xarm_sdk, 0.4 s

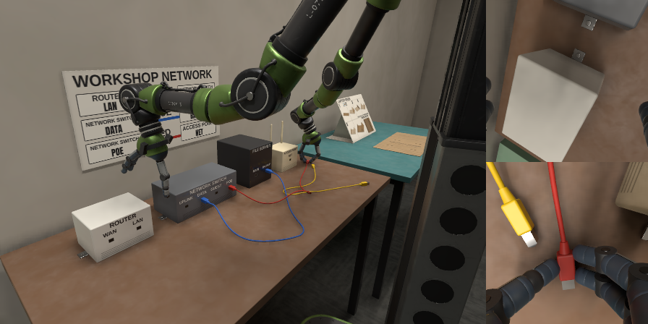R 364 -587 20, 7 1 -100, 99 9 7, 11, tips 0 -15 144, 12 14 146, -12 13 146. L 640 221 176, 34 0 -94, -94 0 -34, 126, tips 0 75 145, 12 -74 147, -12 -74 147. Base. Camera 52 784 514, 41 -84 -35, -90 -44 0
right.set_servo_cartesian([363.6, -587.1, 20.0, 175.9, -0.2, 95.3])
right.set_gripper_position(75)
right.move_thumb(0.0, -14.8, 144.3)
right.move_index(11.5, 13.6, 145.9)
right.move_middle(-11.5, 13.3, 146.4)
left.set_servo_cartesian([640.2, 220.7, 175.5, -160.1, 0.0, -90.0])
left.set_gripper_position(850)
left.move_thumb(0.0, 75.2, 145.4)
left.move_index(11.5, -74.1, 146.5)
left.move_middle(-11.5, -74.1, 146.5)
base.move(0.0, 0.0, 0.0)

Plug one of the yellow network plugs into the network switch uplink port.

right.set_servo_cartesian([352.7, -582.8, 65.2, 175.8, -0.2, 95.3])
right.set_gripper_position(0)
right.move_thumb(0.0, -10.2, 143.2)
right.move_index(11.5, 9.8, 144.6)
right.move_middle(-11.5, 8.8, 144.9)
left.set_servo_cartesian([639.9, 220.8, 175.5, -160.1, -0.1, -90.0])
base.move(-0.1, 0.0, 0.0)
